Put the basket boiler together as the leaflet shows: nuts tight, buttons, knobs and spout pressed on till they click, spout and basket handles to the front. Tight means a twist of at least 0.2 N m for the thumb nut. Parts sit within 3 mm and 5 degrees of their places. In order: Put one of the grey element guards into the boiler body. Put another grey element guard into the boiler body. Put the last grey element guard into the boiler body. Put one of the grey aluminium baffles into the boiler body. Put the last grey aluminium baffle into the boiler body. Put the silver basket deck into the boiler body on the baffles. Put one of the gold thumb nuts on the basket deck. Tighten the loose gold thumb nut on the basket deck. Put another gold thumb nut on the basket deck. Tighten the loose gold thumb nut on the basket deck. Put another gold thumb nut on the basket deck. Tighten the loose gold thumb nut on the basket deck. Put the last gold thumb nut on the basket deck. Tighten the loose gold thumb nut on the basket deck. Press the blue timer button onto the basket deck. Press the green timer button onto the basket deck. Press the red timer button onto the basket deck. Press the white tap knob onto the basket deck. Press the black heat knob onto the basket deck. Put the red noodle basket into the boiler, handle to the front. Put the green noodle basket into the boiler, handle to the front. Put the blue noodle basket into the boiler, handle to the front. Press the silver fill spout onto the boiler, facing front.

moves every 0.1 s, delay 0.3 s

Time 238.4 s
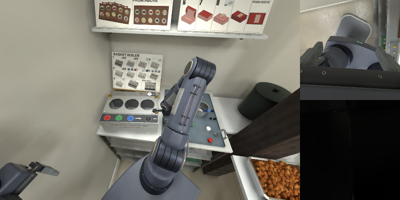C548 R533692360510599501500499600040e547561339 L424601247500600500537500593110e436543170 E453548

hold
hold
R499485499
R498469499
R498456498
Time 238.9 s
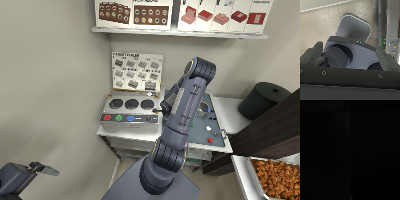C548 R533692360510599500500500600023e547561339 L424601247500600500537500593110e436543170 E453548

R497450497
R495448496500499500500
R492447497500496500500
R485449498499490500500
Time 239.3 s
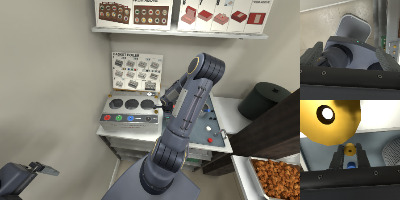C548 R532678360510599501500499600023e547553330 L424601247500600500537500593110e436543170 E453548

R477452500499485500500
R465460501500483500500
R456468502500483500500
R451477503500485500500
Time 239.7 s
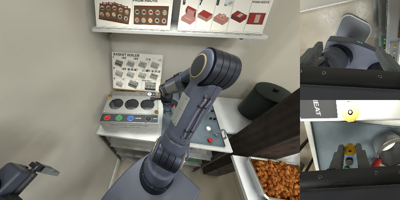C548 R527656359510599501490500600023e542541311 L424601247500600500537500593110e436543170 E453548

R449484502499486500500
R446488501500487500500
R445491500500487501500e502513532
R445493500500487501500
